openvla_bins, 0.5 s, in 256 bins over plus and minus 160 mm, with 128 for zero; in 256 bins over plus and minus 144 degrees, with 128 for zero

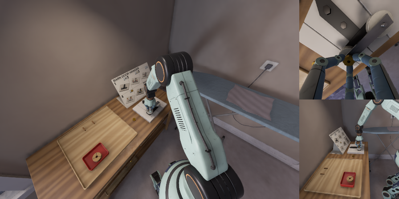R 4 84 871, 0 66 75, 87 37 -32, 22, tips 0 -20 147, 17 8 146, -14 10 146. Base. Camera 790, 0 -66 -75

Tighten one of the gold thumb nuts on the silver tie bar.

129 128 128 128 131 132 12 128 129 127 126 127 126 130 127 126 128 128 128
